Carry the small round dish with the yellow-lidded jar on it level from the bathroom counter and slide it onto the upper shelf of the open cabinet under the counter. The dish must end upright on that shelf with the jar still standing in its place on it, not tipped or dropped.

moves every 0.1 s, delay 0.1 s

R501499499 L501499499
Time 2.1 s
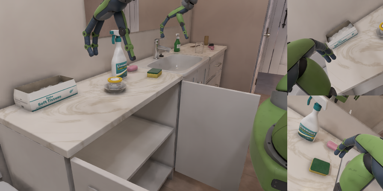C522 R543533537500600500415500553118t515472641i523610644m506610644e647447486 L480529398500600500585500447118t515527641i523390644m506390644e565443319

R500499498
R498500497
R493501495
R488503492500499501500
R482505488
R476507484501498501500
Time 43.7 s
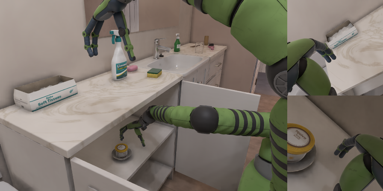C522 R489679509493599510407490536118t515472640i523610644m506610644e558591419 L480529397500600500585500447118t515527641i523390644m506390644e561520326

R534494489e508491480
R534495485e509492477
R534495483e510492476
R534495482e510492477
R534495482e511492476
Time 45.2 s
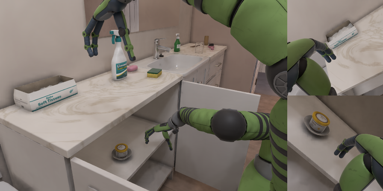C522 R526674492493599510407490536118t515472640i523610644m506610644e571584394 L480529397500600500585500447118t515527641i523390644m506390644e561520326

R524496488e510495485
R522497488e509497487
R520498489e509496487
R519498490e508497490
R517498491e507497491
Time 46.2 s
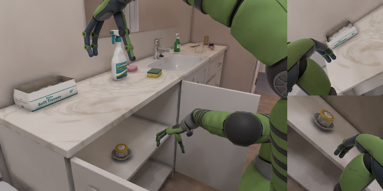C522 R540672484493599510407490536118t515472640i523610644m506610644e576582387 L480529397500600500585500447118t515527641i523390644m506390644e561520326

hold
hold
hold
hold
hold
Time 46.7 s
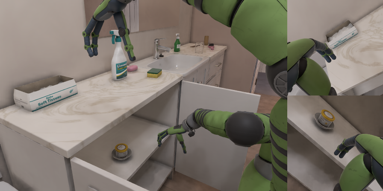C522 R541672484493599510407490536118t515472640i523610644m506610644e577581386 L480529397500600500585500447118t515527641i523390644m506390644e561520326

hold
hold
hold
hold
hold
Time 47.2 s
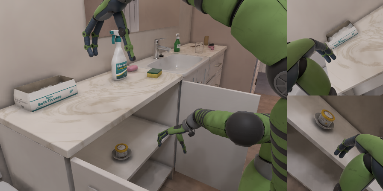C522 R541672484493599510407490536118t515472640i523610644m506610644e577581386 L480529397500600500585500447118t515527641i523390644m506390644e561520326

done
